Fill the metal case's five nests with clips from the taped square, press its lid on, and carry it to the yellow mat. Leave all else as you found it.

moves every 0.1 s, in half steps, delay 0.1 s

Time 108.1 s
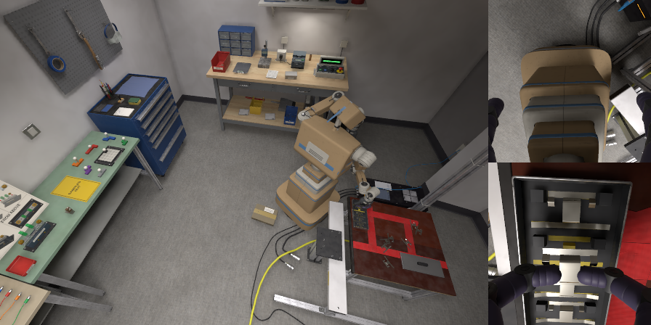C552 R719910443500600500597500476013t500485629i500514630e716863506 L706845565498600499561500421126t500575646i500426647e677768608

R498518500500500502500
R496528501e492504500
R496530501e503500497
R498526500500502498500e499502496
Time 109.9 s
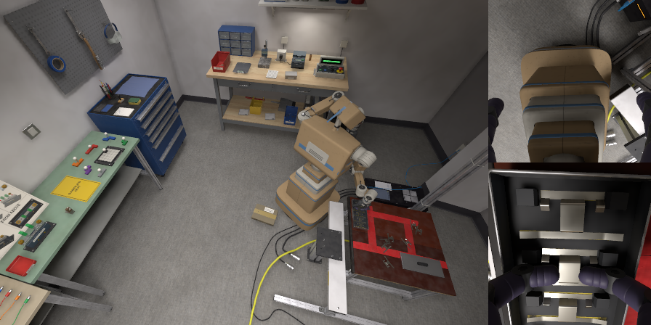C552 R719919443499600500597501475016t500483629i500516630e714864505 L706845565498600499561500421126t500575646i500426647e677768608

Ri500505501
Rt500495502
R498490500t500493502i500508502
R498476498t500492502i500509502
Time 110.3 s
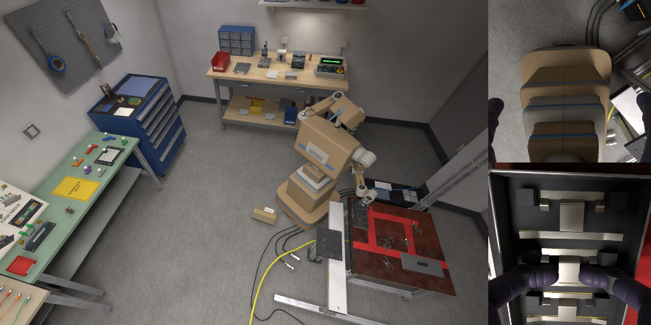C552 R719919443499600500597501475016t500482628i500516629e714864505 L706845565498600499561500421126t500575646i500426647e677768608

R498462498500502498500
R499448494500506500500e523494501
R505456487500518500500t500491500i500511500e508502488
R515472476500536500500t500489507i500521515e493512475
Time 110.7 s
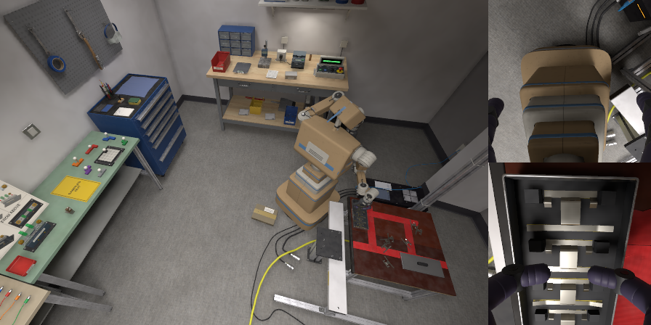C552 R719912443500600500596500473032t500475630i500524631e719862505 L706845565498600499561500421126t500575646i500426647e677768608

R525486462502556500500t500484514e487518460
R532492450502576498500t500487514e480522445
R539494441502590498500t500492508i500503503e460528435
R540494438501594496500i500501501e445528426
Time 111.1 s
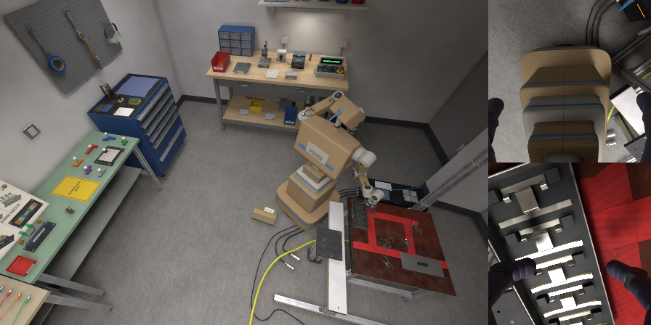C552 R724908435500600500578500437070t500458643i500545646e717866497 L706845565498600499561500421126t500575646i500426647e677768608

R542494438501596496500e464518426
R542494438501596496500t500499499
R542494438499596494500t500499500
R540494438497596495500
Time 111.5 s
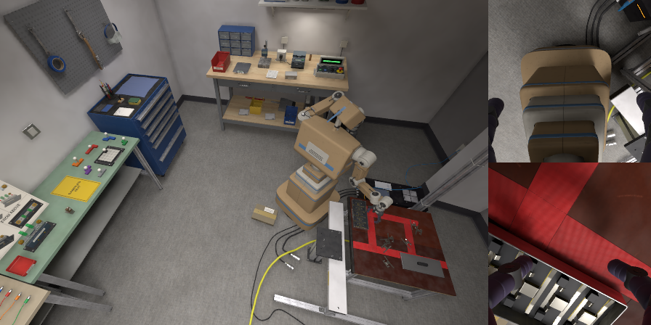C552 R734908422502600501517501401074t500455646i500546646e710870480 L706845565498600499561500421126t500575646i500426647e677768608

R542492436497598495500
R542492436497598495500
R540492438497596497500
R542492438497594497500
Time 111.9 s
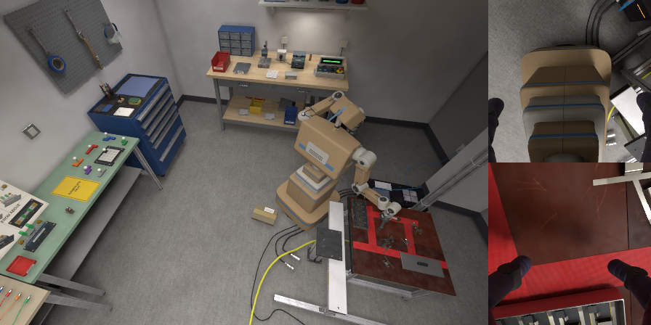C552 R743907408504600497446500416075t500454646i500546646e710869466 L706845565498600499561500421126t500575646i500426647e677768608

R544492438495594497500
R544488436493596495500
R547476431489588496500
R552458426483576497500
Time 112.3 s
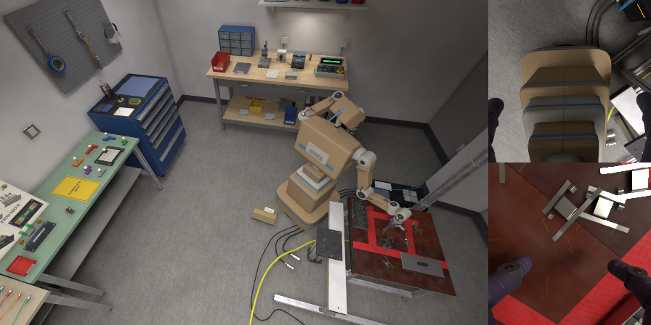C552 R753906394501600493404499472075t500454646i500546646e713864451 L706845565498600499561500421126t500575646i500426647e677768608

R550440428477552499500
R551424430471530500500
R546420437471512500500
R544414438470504502500
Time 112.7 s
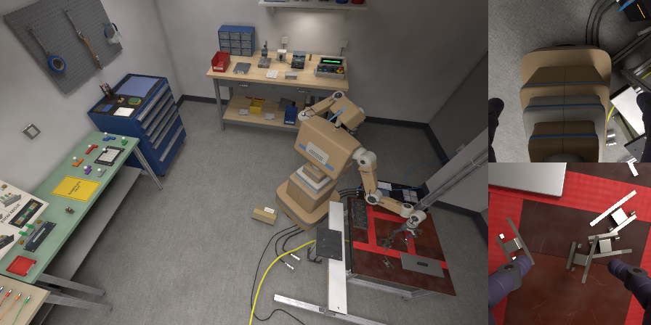C552 R764895378496597478401499514075t500454646i500546646e720854437 L707845565498600499561500421126t500575646i500426647e677768608

R542416438468500503500
R542414438468500503500
R542416440470500504500
R542414440470500504500
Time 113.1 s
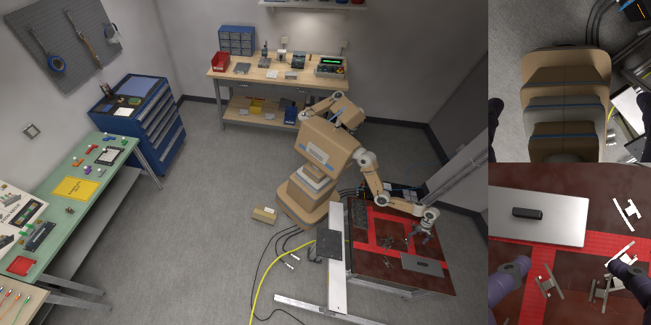C552 R774877363493590456401500516075t500454646i500546646e726842427 L706845565498600499561500421126t500575646i500426647e677768609

R541414440470498502500
R542414440468498503500
R539422445470500504500
R536428449474498503500e540430498
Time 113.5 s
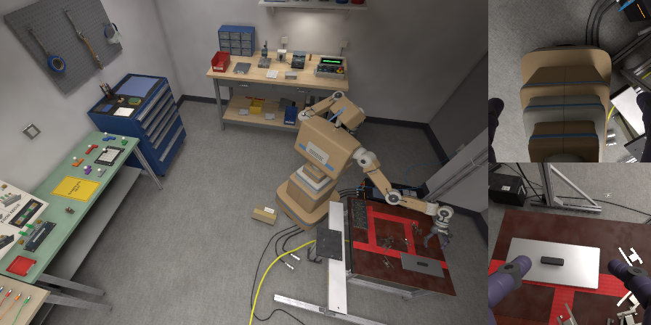C552 R785856348489576435401499516075t500454646i500546646e738823423 L706845565498600499561500421126t500575646i500426647e677768609

R528442459480498502500
R517460474486498501500
R507476486492498500500
hold
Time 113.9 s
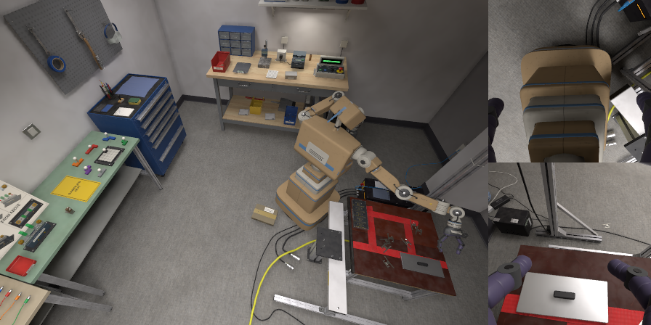C552 R790846340487567426401499516075t500454646i500546646e743814423 L706845565498600499561500421126t500575646i500426647e677768609

hold
R497496503500500498500
R495496503
hold
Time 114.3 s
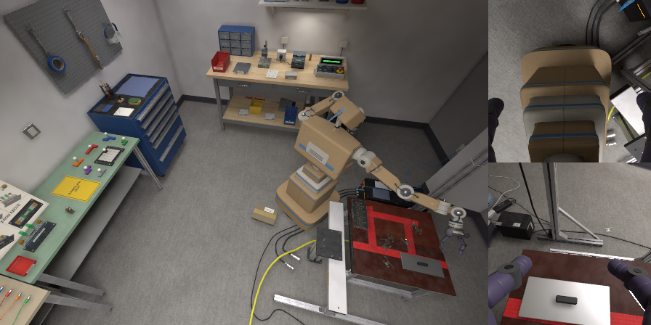C552 R791845339488565425401500516075t500454646i500546646e744812423 L706845565498600499561500421126t500575646i500426647e677768609

hold
R494502501 L498502500
R494512501e502516502 L498514500e503518497
R495526503e503534503 L496530501498500500500e506534499
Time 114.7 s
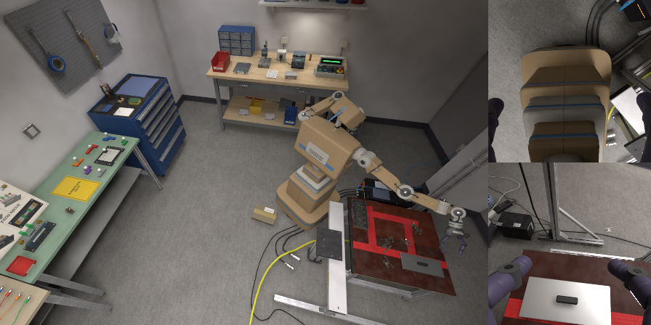C552 R791846339488565425401500516075t500454646i500546646e744813423 L707845565498600499561500421126t500575646i500426647e677768609

R495540503e505544503 L496542501e508544500
R497546503e505546505 L498550500e510548500
R495546503498500500500e505546505 L496548501500500500500e510548498
R495538503e503542503 L496542501e510544498
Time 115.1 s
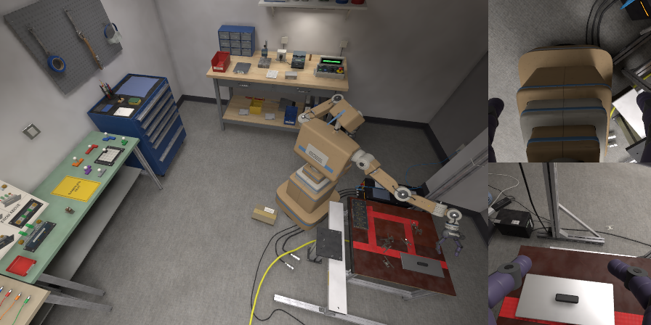C552 R791854339488565425401500516075t500454646i500546646e744822424 L707855565498600498561500421126t500575646i500426647e678777610

R496530501500500500500e502534502 L498538500498500502500e508540498
R494534501e505540503 L498544500497500503500e510548500
R495538503e505546505 L498548500497500503500e511554504
R497538503e505546503 L498548500497500503500e511554504
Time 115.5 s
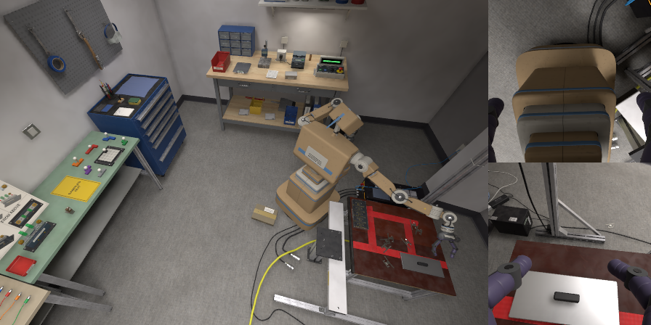C552 R791865339487565425401499516075t500454646i500546646e744834424 L706866565496600497561500421126t500575646i500426647e681790611

R496536501e505544503 L498548500497500505500e511552502
R494532501e505544503 L498542500e511550502
R495520503e502534502 L498526500e508536500
Re502514502 Le504516499
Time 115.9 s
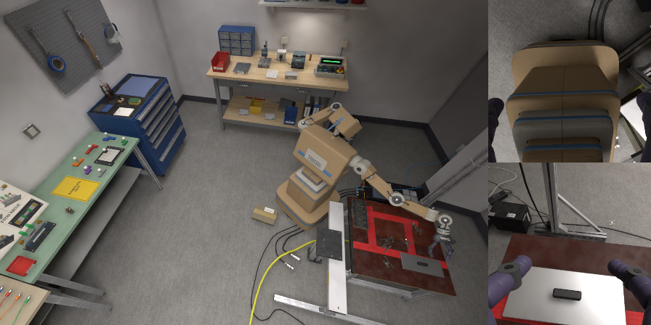C552 R791872339487565425401499516075t500454646i500546646e745841425 L707875565493600495561500421126t500575646i500426647e682799612

R496496501500500498500
hold
hold
hold
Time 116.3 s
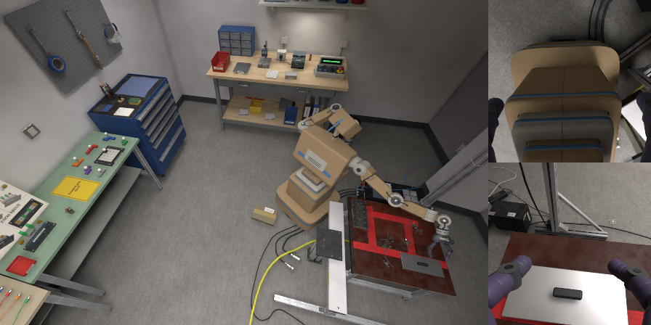C552 R791873339488565425401500516075t500454646i500546646e745843425 L707877565493600495561500421126t500575646i500426647e682800612

L498498502498488500500e498496500
L499496506498474502500e491482506
L503492514498456502500e486474509
L506490517498440500500e481470516
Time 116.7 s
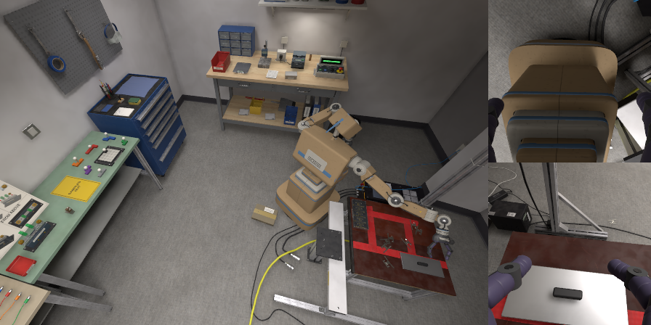C552 R791874339488565425401500516075t500454646i500546646e745843425 L707876566493600494571500430126t500575646i500426647e680797614

L506488519496422501500e474464522
L507484523495408503500e475476528
L512482528494404501500e482498539
L517484531494404499500e484508542
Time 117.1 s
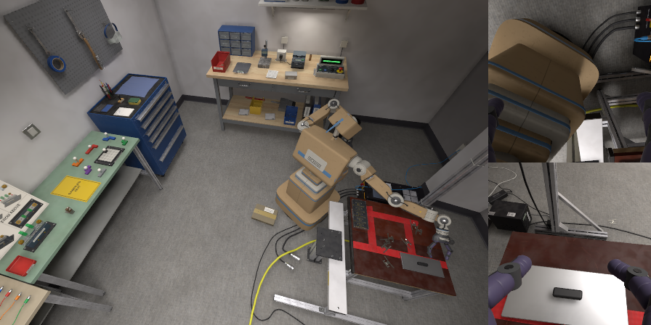C552 R791874339488565425401500516075t500454646i500546646e745843425 L709874571498599488599500485126t500575646i500426647e675793621

L520484535492404500500e480500539
L523482540489402498500e478502539
L528482545491404494500e480508539
L531482549490404492500e481508535
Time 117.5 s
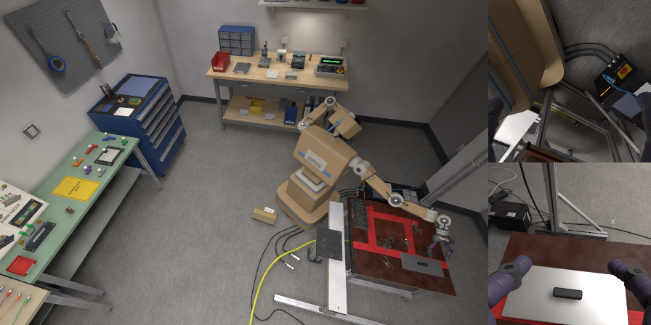C552 R791873339488565425401500516075t500454646i500546646e745843425 L714871577508598484589501546126t500575646i500426647e671793628

L530478555491404488500e475494528
L526476564493404485500e472484520
L518476574495406485500e470478514
L513474583498406482500e469466507
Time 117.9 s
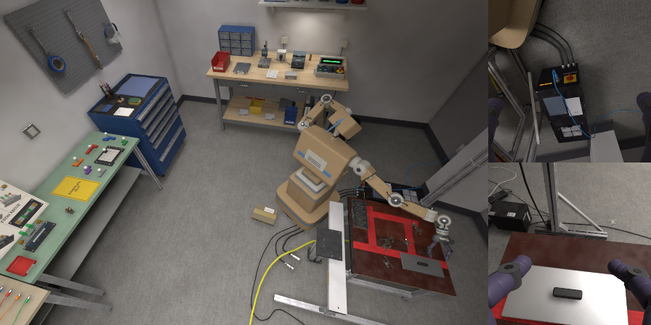C552 R791874339488565425401500516075t500454646i500546646e745843425 L721867590527596490534500594126t500575646i500426647e665792635

L506470595502408479500e466454495
L499470600506412478500e470454486
L495470601508416482500e482456471
L494470599511418483500e490454455
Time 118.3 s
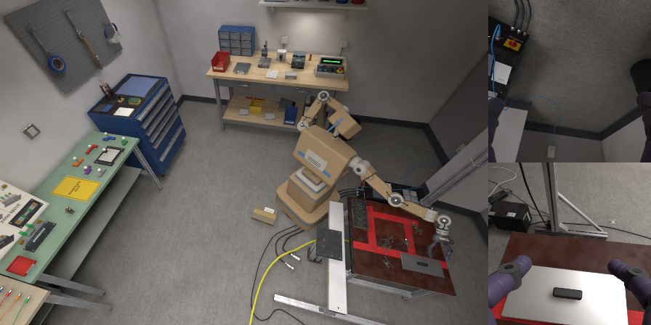C552 R791874339488565425401500516075t500454646i500546646e745843425 L724860613540590518460500591126t500575646i500426647e657781634

L494474587513430485500e504466452
L495478573512442489500e512476452
L497482554509456492500e516484460
L497488533507474496500
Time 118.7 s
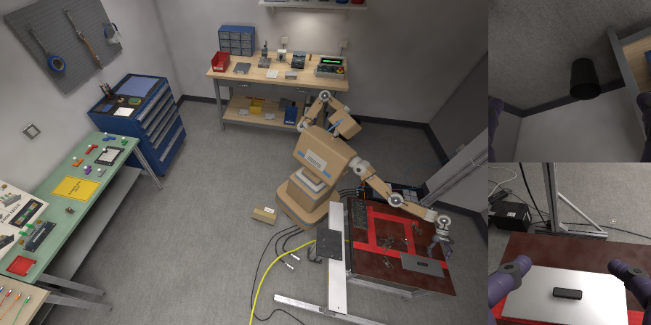C552 R791874339488565425401500516075t500454646i500546646e745843425 L723855632533584543421500561126t500575646i500426647e657775625

L497494517504488499500
L497498505502496500500
hold
hold
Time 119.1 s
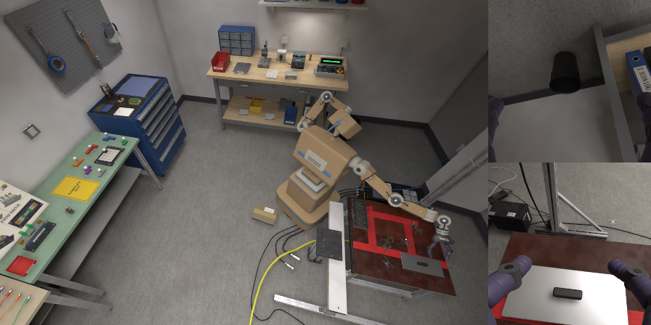C552 R791874339488565425401500516075t500454646i500546646e745842425 L723854635530582548416500554126t500575646i500426647e658775624

hold
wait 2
L496496499
hold
hold
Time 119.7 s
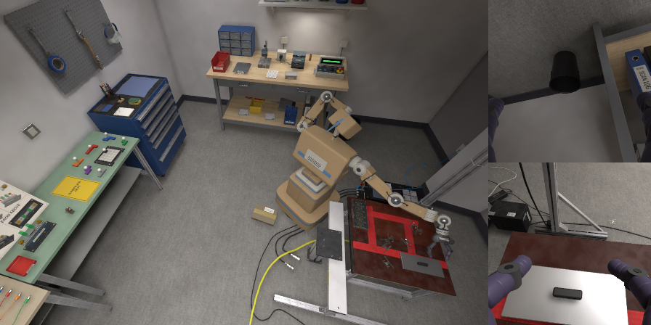C552 R791874339488565425401500516075t500454646i500546646e745842425 L723854635530582548416500554126t500575646i500426647e658774624

hold
R496498501 L498502500e505512505
R496508501e512516510 L498514500e512534520
R497522503e522530516 L498530502e518558529
R497536503500500502500e522540518 L498542502e521570530
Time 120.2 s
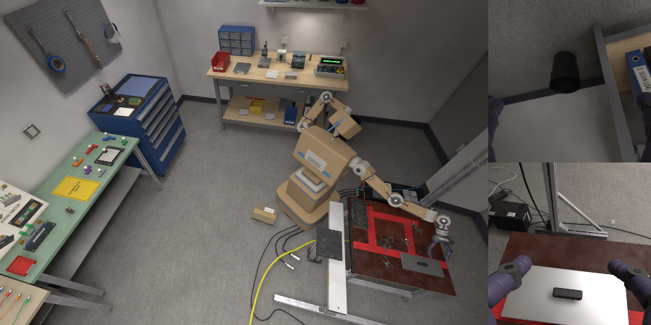C552 R791875339488565425401500516075t500454646i500546646e746844425 L723856635530582548416500554126t500575646i500426647e659778626

R496546501e522544518 L498552500500500500500e521570522
R496554501498500500500e523546520 L498556500e519560512
R497548503e520544516 L498548500500500500500e513548505
R495538503e515538511 L498538498e509540502
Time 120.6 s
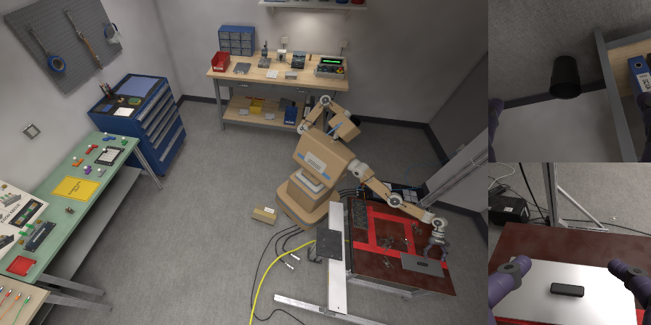C552 R791886339488565425401499516075t500454646i500546646e751853429 L723868635530583548416500554126t500575646i500426647e663792632

R494532501e514534509 L496536499e508536500
R496532501e514534509 L498536500e508536500
R496536501e514536509 L498538500e508540500
R497540503e515536511 L498536500e509540502
